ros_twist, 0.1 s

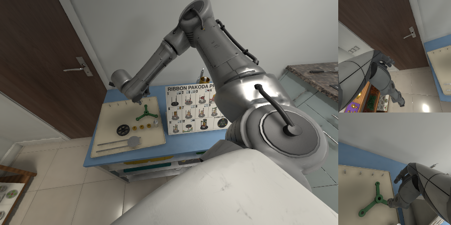R 631 -201 153, -1 -1 -100, 53 -85 0, 34, tips 13 16 134, 16 86 135, 7 47 80, -11 44 71. L 583 315 464, 0 0 -100, -100 0 0, 104, tips 9 10 133, 25 -112 135, 7 -113 135, -11 -113 131. Base. Head -35 50. Camera 120 -42 641, 52 -37 -77, -57 -82 0

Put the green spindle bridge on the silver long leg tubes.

right_twist: {linear: {x: -0.003, y: 0.002, z: -0.198}, angular: {x: 0.00, y: 0.00, z: 0.00}}
right_gripper: {position: 0.034}
right_thumb: {thumb_x: 0.000, thumb_y: 0.000, thumb_z: 0.000}
right_index: {index_x: 0.000, index_y: 0.000, index_z: 0.000}
right_middle: {middle_x: 0.000, middle_y: 0.000, middle_z: 0.000}
right_ring: {ring_x: 0.000, ring_y: 0.000, ring_z: 0.000}
left_twist: {linear: {x: -0.003, y: -0.005, z: 0.002}, angular: {x: 0.00, y: 0.00, z: 0.00}}
left_gripper: {position: 0.104}
left_thumb: {thumb_x: 0.000, thumb_y: 0.000, thumb_z: 0.000}
left_index: {index_x: 0.000, index_y: 0.000, index_z: 0.000}
left_middle: {middle_x: 0.000, middle_y: 0.000, middle_z: 0.000}
left_ring: {ring_x: 0.000, ring_y: 0.000, ring_z: 0.000}
cmd_vel: {linear: {x: 0.000, y: 0.000}, angular: {z: 0.00}}
head: {pan: 0.00, tilt: 0.00}
